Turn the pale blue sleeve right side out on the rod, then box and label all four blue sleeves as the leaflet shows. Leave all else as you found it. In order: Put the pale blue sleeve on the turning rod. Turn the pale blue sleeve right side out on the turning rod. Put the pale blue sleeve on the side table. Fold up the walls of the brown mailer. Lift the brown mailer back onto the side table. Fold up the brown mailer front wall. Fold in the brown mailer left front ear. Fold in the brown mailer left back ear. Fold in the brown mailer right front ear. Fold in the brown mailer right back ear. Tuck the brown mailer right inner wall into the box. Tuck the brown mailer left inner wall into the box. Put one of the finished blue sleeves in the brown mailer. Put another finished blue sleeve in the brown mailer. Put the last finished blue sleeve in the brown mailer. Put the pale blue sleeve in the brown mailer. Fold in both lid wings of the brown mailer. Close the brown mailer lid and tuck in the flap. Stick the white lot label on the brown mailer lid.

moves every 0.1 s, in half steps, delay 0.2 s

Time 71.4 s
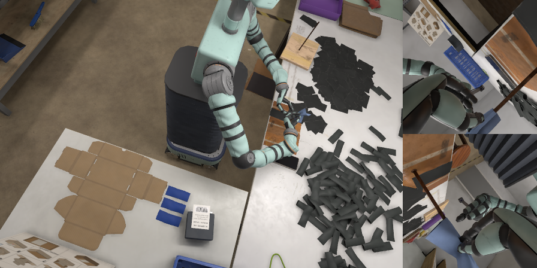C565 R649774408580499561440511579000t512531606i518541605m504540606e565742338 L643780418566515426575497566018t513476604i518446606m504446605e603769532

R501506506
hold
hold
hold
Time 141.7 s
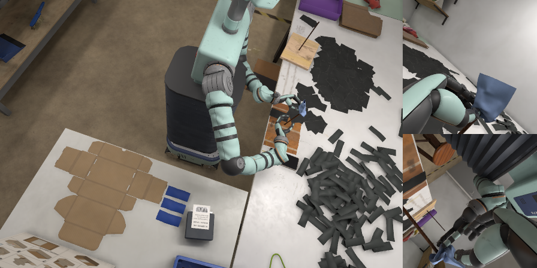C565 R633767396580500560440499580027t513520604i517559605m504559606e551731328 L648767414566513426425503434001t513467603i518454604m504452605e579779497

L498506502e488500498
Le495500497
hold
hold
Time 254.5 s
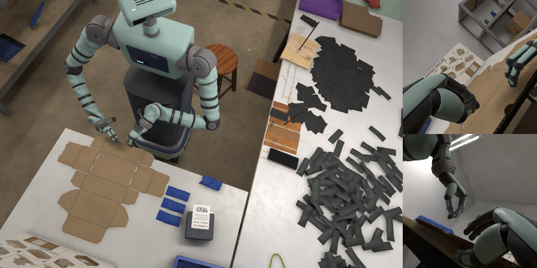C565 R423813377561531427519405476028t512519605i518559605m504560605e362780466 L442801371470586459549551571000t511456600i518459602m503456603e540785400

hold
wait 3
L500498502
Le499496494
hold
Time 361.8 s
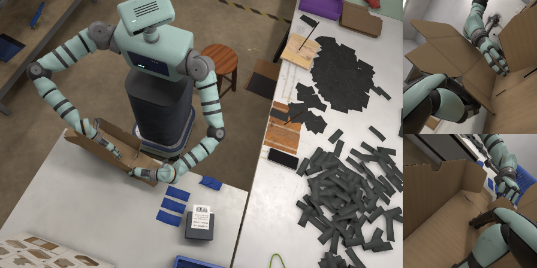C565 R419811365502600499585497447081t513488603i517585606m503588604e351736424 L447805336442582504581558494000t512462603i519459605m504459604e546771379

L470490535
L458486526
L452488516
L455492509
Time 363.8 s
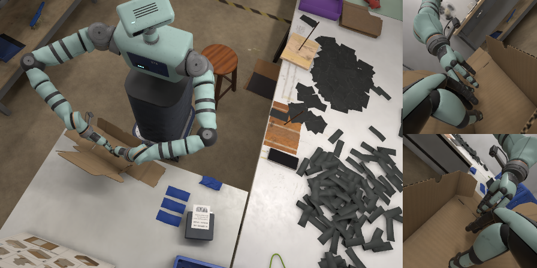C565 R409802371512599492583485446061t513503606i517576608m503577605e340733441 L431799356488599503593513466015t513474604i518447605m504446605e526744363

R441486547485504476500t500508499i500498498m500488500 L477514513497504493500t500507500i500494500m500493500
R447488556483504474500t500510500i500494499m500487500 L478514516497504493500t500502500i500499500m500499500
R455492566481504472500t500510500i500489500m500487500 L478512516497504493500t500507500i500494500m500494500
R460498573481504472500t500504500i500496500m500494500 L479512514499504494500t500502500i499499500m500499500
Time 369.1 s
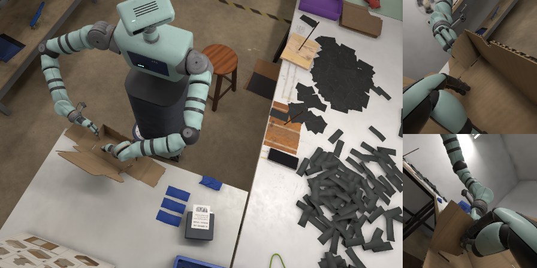C565 R403802385554574460559433454000t513538603i518544605m504540604e339760474 L420810362498600501591502459081t513509603i518413605m503412605e511748364

Lm500510502
hold
hold
hold
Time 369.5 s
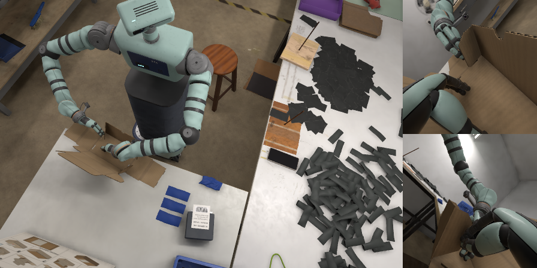C565 R405802385554574460559433454000t513538603i518544605m504540604e339760473 L420810362498600501591502459081t513508603i518413605m503412605e511748364

Lm500511502
R501500496
hold
R502498498
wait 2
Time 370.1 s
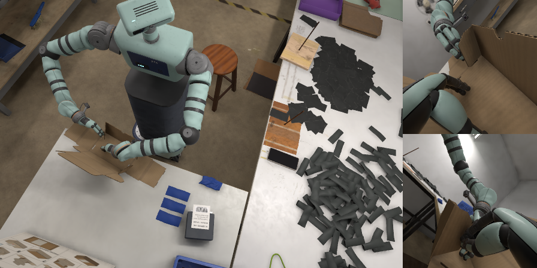C565 R405802384554574460559433454000t513538603i518544605m504540604e339760473 L420810362498600501591502459081t513508603i518413605m503412605e511748364

Lm500512503
Lt500496501
hold
hold
hold
Lm500512502
hold
hold
hold
Lt500495501
hold
Lm500513502
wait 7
Lm500513501
hold
hold
hold
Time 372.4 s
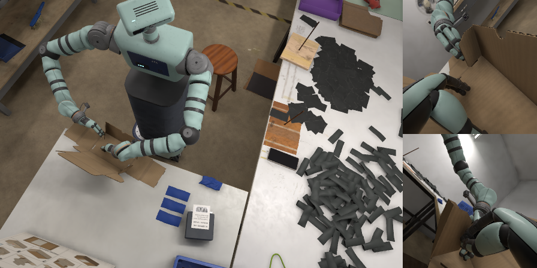C565 R405802384554574460559433454000t513538603i518544605m504540604e339760473 L420810362498600501591503459081t513508603i518413605m503412605e511748364

hold
Lm500514502
hold
hold
Lm500514503
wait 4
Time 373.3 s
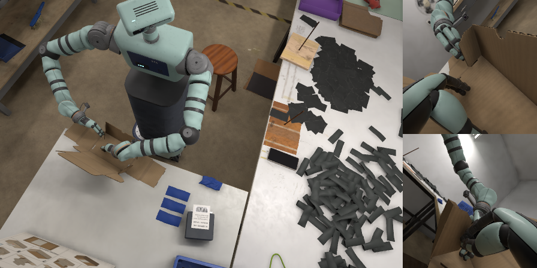C565 R405802384554574460559433454000t513538603i518544605m504540604e339760473 L420810362498600501591502459081t513508603i518413605m504412605e511748364

hold
hold
hold
hold
hold
hold
Lm501515502
hold
hold
hold
hold
Lm500515502
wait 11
R479502485
R453504472
R436502476502502502500
R426498491503506505500
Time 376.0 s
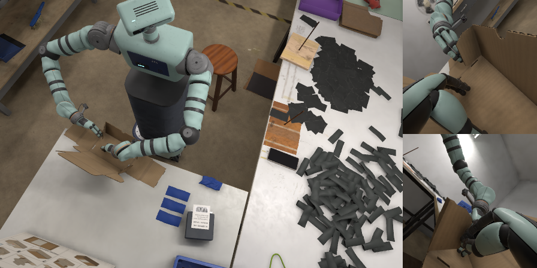C565 R400802381554574460559433455000t513538603i518544605m504540604e339760471 L420810362498600501591502459081t513508603i518413605m503412605e511748364

R420498501503508505500
R416500501503508505500 Lm500516502
R422502481503506505500
R429506458
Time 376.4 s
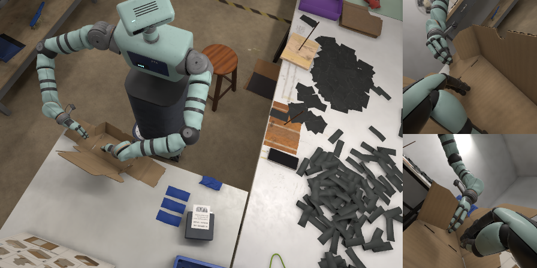C565 R382803380550577459558436450000t513538603i518544605m504540604e337756473 L420810362498600501591502459081t513508603i518413605m503412605e511748364

R439510442502502502500
R451512434
R476514431
R502512435
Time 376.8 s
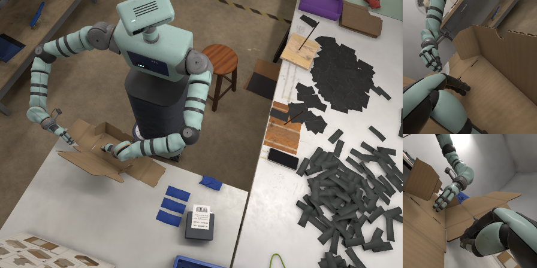C565 R368805369548578460559437449000t513538603i518544605m504540604e339758462 L420810362498600501591502459081t513508603i518413605m503412605e511748364

R523508448
R536504467
R536500493
R530498514
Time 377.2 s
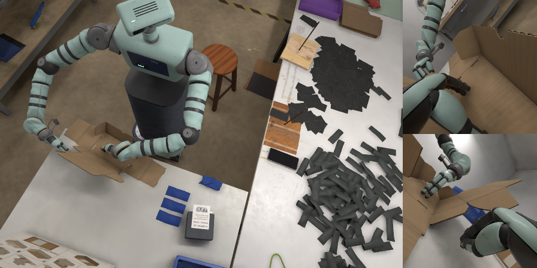C565 R371807358548578460559437449000t513538603i518544605m504540604e343761452 L420810362498600501591502459081t513508603i518413605m503412605e511748364

R524494532
R522494541
R523494544
R526494542
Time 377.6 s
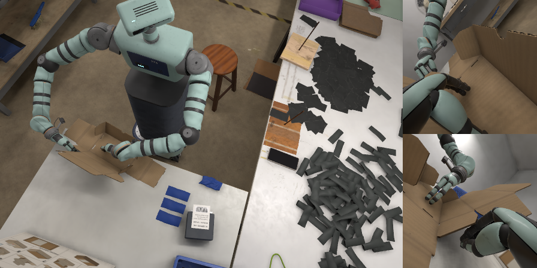C565 R377807364547578459559438448000t513538603i518544605m504540604e341760459 L420810362498600501591502459081t513508603i518413605m503412605e511748364

R529494537
R536492532
R542490523
R545488511
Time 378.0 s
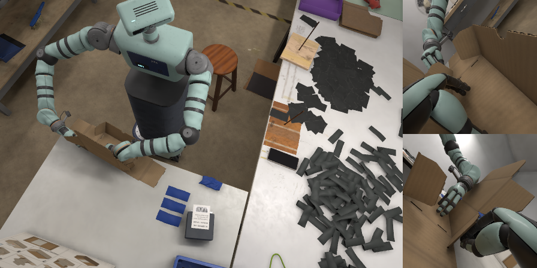C565 R383806372547578459559438448000t513538603i517544605m504540604e339759467 L420810362498600501591502459081t513508603i518413605m503413605e511748364

R546488497
R542486484 Lm501515502
R541490472
R536494467
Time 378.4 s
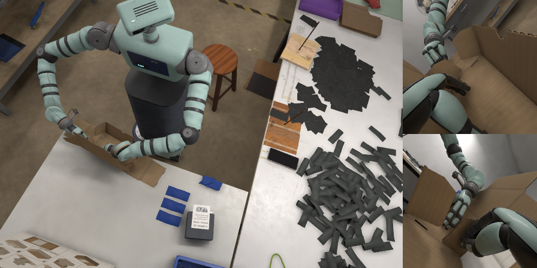C565 R392803373547578459559438449000t513538603i517544605m504540604e339758466 L420810362498600501591502459081t513508603i518413605m503413605e511748364

R523498478
R508498491e505510495
Lt499495501
Lm500515502
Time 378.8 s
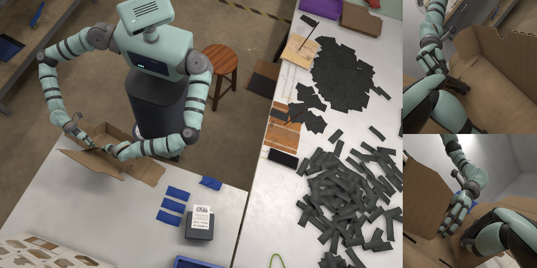C565 R397803368548578459559437449000t513538603i517544605m504539604e340760461 L420810362498600501591502459081t513508603i518413605m504412605e511748364

hold
hold
hold
hold
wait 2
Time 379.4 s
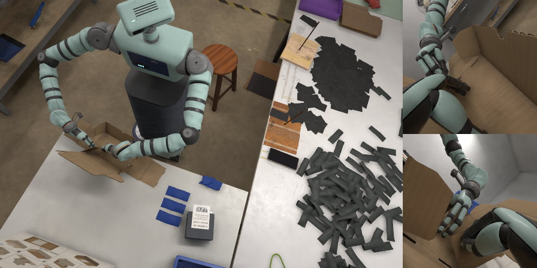C565 R397803368548578459559437449000t513538603i517544605m504539604e340760462 L420810362498600501591502459081t513508603i518413605m503413605e511748364

hold
hold
hold
hold
hold
hold
hold
hold
hold
hold
hold
Lt500496501
hold
hold
hold
hold
Lt500496500
hold
hold
Lt500495501
hold
hold
hold
hold
Lm500514502
hold
hold
hold
hold
hold
hold
Lm501514502
hold
hold
hold
hold
hold
hold
hold
Lm500514502
hold
hold
hold
hold
Lt501496501
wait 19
Lm500513502
hold
hold
hold
hold
hold
hold
hold
hold
hold
hold
hold
R498498528
R490494555i499491496
R474490564500494500500t501508497i500494497m500500499
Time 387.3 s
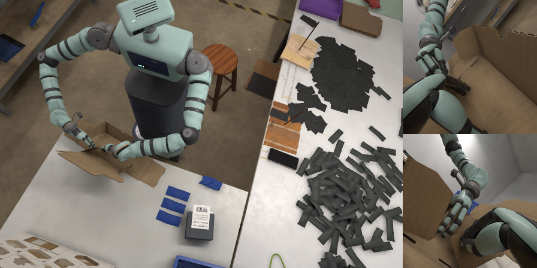C565 R397803369548578459559437449000t513538603i517544605m504539604e340760464 L420810362498600501591502459081t513508603i518413605m503413605e511748364

R456488562500486498500t500500499i500499499m500504500
R436484562500480498500t500492501i500504500m500509501
R421482563500476500500t500494501i500503500m500506501
R418490560502478500500t500490502i500507501m500509501 Lm501513502
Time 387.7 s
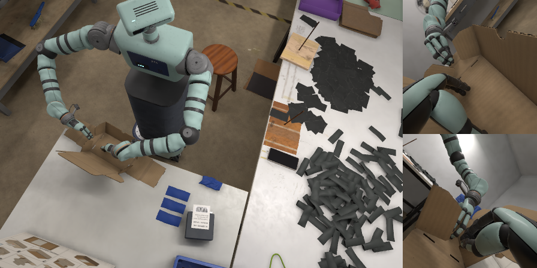C565 R391801381549578461561437451000t513538603i518545605m504541604e337756473 L420810362498600501591502459081t513507603i518413605m503413605e511748364

R417502554502484498500t500495501i500504501m500504501
R419514552500490498500t500492500i500507500m500508500
R426526550t500498500i500501500m500501500
R450540532t500494500i500506500m500506500
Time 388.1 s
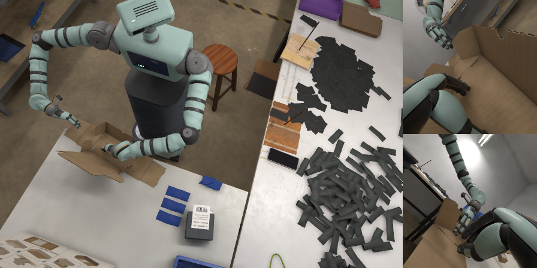C565 R373799395555578469567437461009t513529605i518551605m504551605e335748479 L420810362498600501591502459081t513507603i518413605m504413605e511748364

R479548514t500492500i500508500m500507500
R502548500
R520540492
R534522485
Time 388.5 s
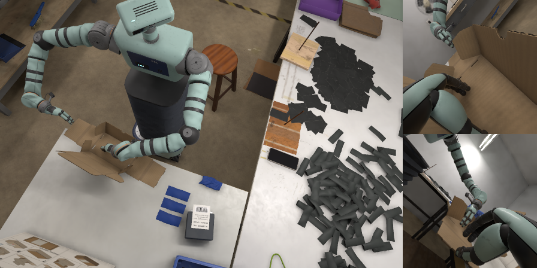C565 R362809402556577470567436462025t513521605i518558605m504558605e337753480 L420810362498600501591502459081t513507603i518413605m504413605e511748364

R537500479 Lm500513503
R528474481
R517452487t500501500i500499500
R510442490
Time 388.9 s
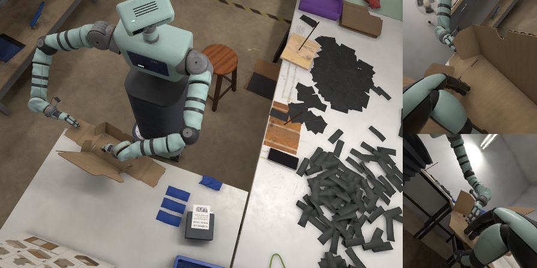C565 R369812399556577470568437462030t512518605i518561605m504560605e337755478 L420810362498600501591502459081t513507603i518413605m504413605e511748364

R512440490t500501500i500497500m500497500 Lt500496500
R517440489t500504500i500498500m500499500
R519440486t501509498i500496499m500498499 Lt500496501m500512502
R524440485t501513497i500494498m500497498
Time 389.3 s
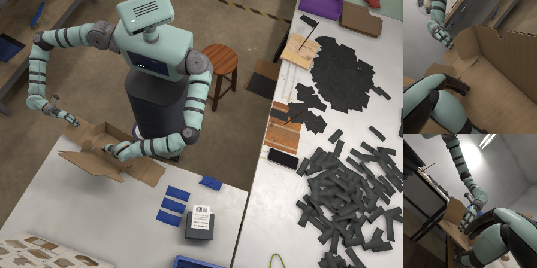C565 R371800397555578470568437462029t513518605i518559605m504559605e335747480 L420810362497600501591503459081t513507603i518413605m504412606e511748364

R526446485t501515496i500492498m500496499 Lm500513501
R516468491m500497499
R507486497t501509498i500495499m500496500
Rt500506498i500496499m500496499
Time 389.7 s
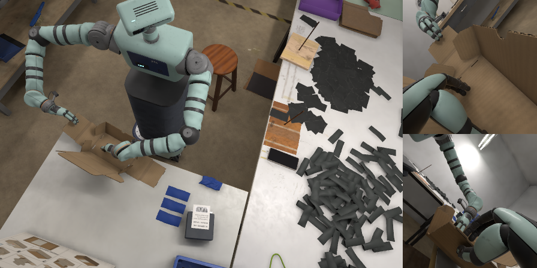C565 R376789394555578470568437462011t514530602i518552603m504556604e334742480 L420810362498600501591502459081t513507603i518413605m503413605e511748364

Rt500505499m500496500 Lt500496500m500512502
Rt499488504i500505503m500502502
Rt499486504i500507503
Rt499486503 Lm500512502
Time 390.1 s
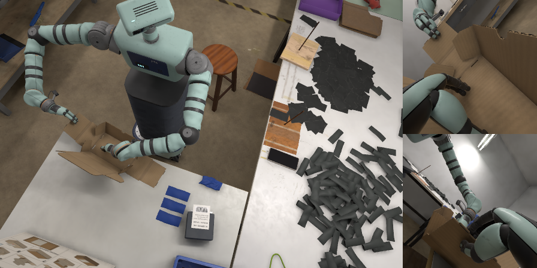C565 R376788394556578470568437462002t514535601i518548603m504551604e334742480 L420810362498600501591502459081t513507603i518413605m503413605e511748364

Rt499491501i500502500
hold
Rt500499501
Rt500502500
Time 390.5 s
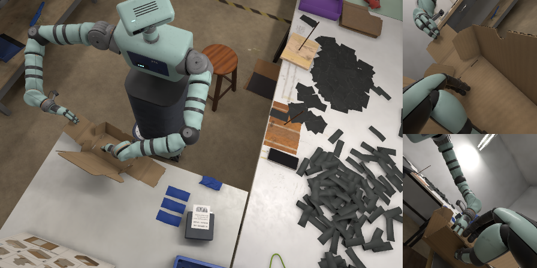C565 R376788394556578470568437462024t512518605i518555605m504555606e334742480 L420810362498600501591502459081t513507603i518413605m503412605e511748364

R500498498t500504500
Rt500505499
Rt500506499 Lm501512502
Rt500505499 Lt501497501
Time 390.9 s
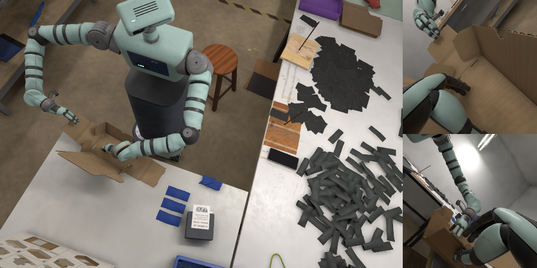C565 R376788394556578470568437462023t513519606i518555605m504555606e334742480 L420810362498600501591502459081t513507603i518413605m503412605e511748364

Rt500505499
Rt500504499
Rt500504499
Lm500512502
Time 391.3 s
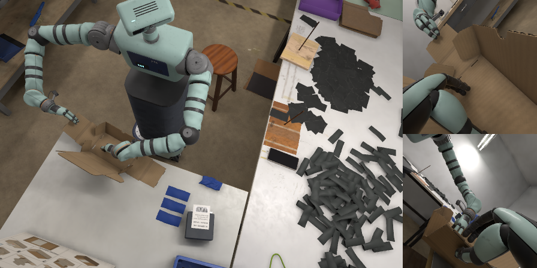C565 R376788394556578470568437462019t513523605i518555605m504555606e334742480 L420810362498600501591502459081t513507603i518413605m504413605e511748364

hold
hold
hold
Rt499501500
hold
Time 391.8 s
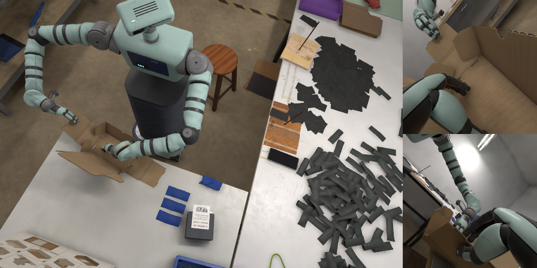C565 R376788394556578470568437462017t512525605i518555605m504555606e334742480 L420810362498600501591502459081t513507603i518413605m504413605e511748364

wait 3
Rt500501500
Rt499500500
Rt500500499 Lm500511502
Rt500500499
Rt500501500i500498500m500497500
R502498498502500502500t500502500i500499500m500498500
R500498498t501508499i500496499m500497499
Rt501513496i500493498m500497498
R500498500t501512496m500497498
R500498500502500502500t501511496i499494498m500497499
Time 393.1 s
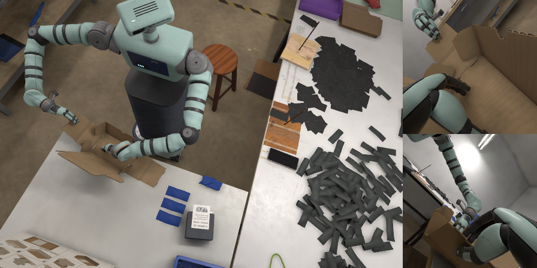C565 R376788394555578471568438462011t513528604i518552605m504552605e334741480 L420810362498600501591502459081t513507603i518413605m503413605e511748364

R500496500503500505500t501508497i499495498m500498499
R504496499507500514500t501509497i499493498m500496499 Lt500496500
R509498496513500523500
R512498492517500528500t501509496i500493497
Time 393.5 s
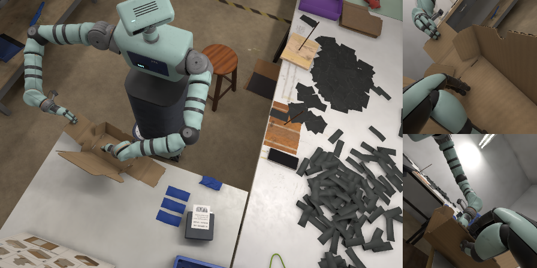C565 R376788394553580472570440460000t513536601i517548603m504549603e333739479 L420810362498600501591502459081t513507603i518413605m503413605e511748364

R514500493516498530500t501511496i500492497m500497499
R516502491516498530500m500497500
R521504488516500530500i500493498
R523506487516500530500t501512495
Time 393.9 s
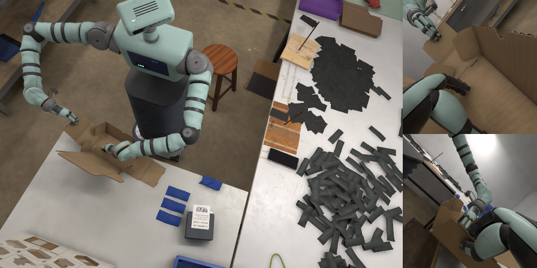C565 R377789393534592482581461455000t513535602i517546603m504547603e333732475 L420810362498600501591502459081t513506603i518413605m503412605e511748364

R523510487516500530500i500492497m500497499
R525512487516500530500
R527514487516500530500
R527514487516500530500
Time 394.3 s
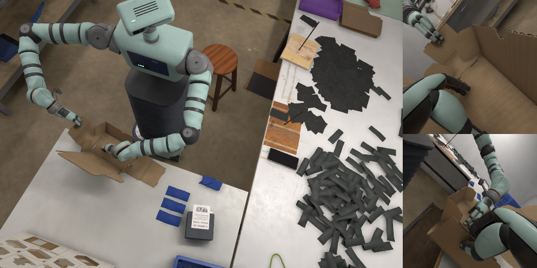C565 R381791391513599494587486452000t513535602i518546604m504547604e333729467 L420810362498600501591502459081t513506603i518413605m503412605e511748364

R529514488518500530500
R532516486518500530500 Lm500512502
R530516486515500528500 Lt501497501
R518510492508500518500
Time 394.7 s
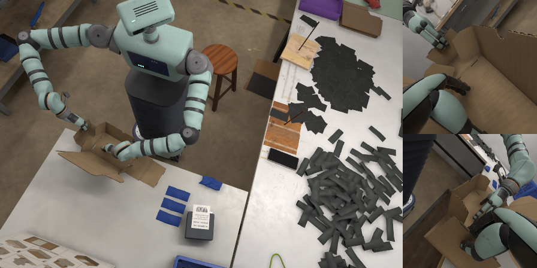C565 R385795389490599507587512452000t513536602i518546604m504547604e335730454 L420810362498600501591502459081t513506603i518413605m504412605e511748364

hold
hold
Rt502512495m500496498
hold
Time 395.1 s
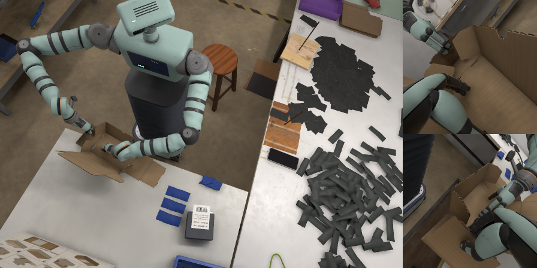C565 R388797387479597512585524453000t513536602i518546604m504547604e336730449 L420810362498600501591502459081t513507603i518413605m503413605e511748364

hold
hold
hold
hold
hold
hold
hold
Lm500511502
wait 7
Lm500510503
hold
hold
hold
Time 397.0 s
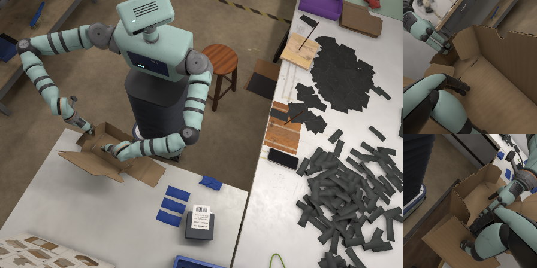C565 R388797387479597512585524453000t513536602i518546604m504547604e336730449 L420810362498600501591502459081t513506603i518413605m504413605e511748364

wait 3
Lm500511502
R504494501t503511496m500495498
R507472497500500498500
R512452492
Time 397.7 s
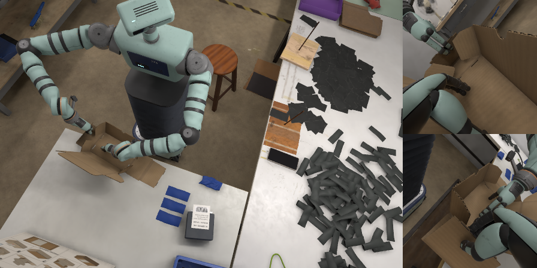C565 R388796387479597512585524453000t513536602i518546604m503547604e336730449 L420810362498600501591502459081t513506603i518413605m504413606e511748364

R521450488498500498500 Lt500497500m500510501
R526454485 L506518499
R531456480
R536462475
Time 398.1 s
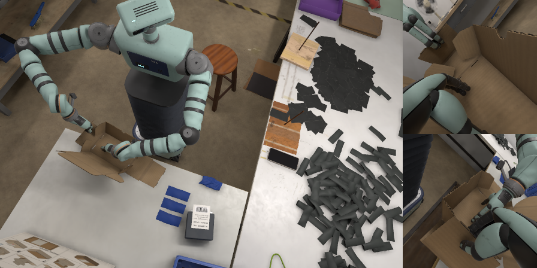C565 R392787385481598511585522453000t513536602i518546604m503547605e337727447 L420810362498600501591502459081t513506603i518413605m504412605e511748364

R543474472501500504500t502513495i499490496m501494497 Lm499511502
R549484472505500507500
R553492470504500509500
R555500473504500509500 Lm500511502
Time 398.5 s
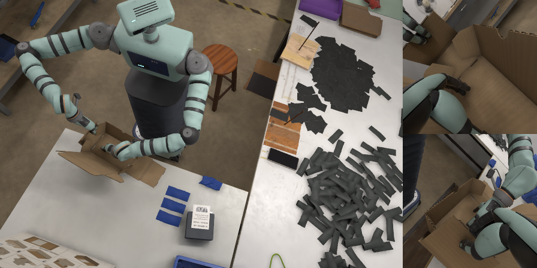C565 R401781380478597513585525453000t514536603i517546604m504547605e341726437 L420810362498600501591502459081t513506603i518413605m503412605e511748364

R553506472508500512500
R546510475507500514500
R530506486
R511500496500500502500
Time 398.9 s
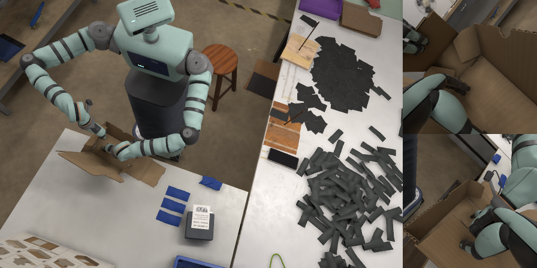C565 R411782374469593518582536455000t513536603i517547605m504547605e350726423 L420810362498600501591502459081t513506603i518413605m503412605e511748364

L504518501
hold
R502498498
Lm500511503
Lt501497501
